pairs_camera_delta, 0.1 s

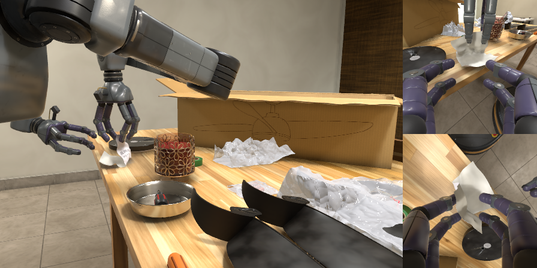R -276 6 1096, 3 98 18, -94 -3 34, 36, tips 22 -28 176, 22 28 176, -22 28 176, -22 -28 176. L -410 33 1163, 92 31 -22, -28 17 -94, 60, tips 22 40 176, 22 -39 176, -22 -39 176, -22 39 176. Camera 296, 0 -98 -18

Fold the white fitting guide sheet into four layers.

R: position x=+2 y=-11 z=-3 rotation rx=+0.5 ry=-0.3 rz=+1.5 grip=-1 thumb thumb_x=+0 thumb_y=+0 thumb_z=+0 index index_x=+0 index_y=+0 index_z=+0 middle middle_x=+0 middle_y=+0 middle_z=+0 ring ring_x=+0 ring_y=+1 ring_z=+0 | L: position x=+0 y=+0 z=+0 grip=+1 thumb thumb_x=+0 thumb_y=+0 thumb_z=+0 index index_x=+0 index_y=+0 index_z=+0 middle middle_x=+0 middle_y=+0 middle_z=+0 ring ring_x=+0 ring_y=+0 ring_z=+0
